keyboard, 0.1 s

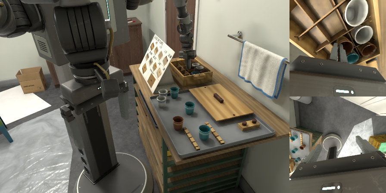R -108 287 347, 0 100 0, -70 0 -72, 110. L 269 636 1380, 9 99 -5, 85 -10 -51, 4. Base. Camera 718, -3 53 85, 100 7 0

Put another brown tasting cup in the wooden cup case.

L> d1 f1 x4
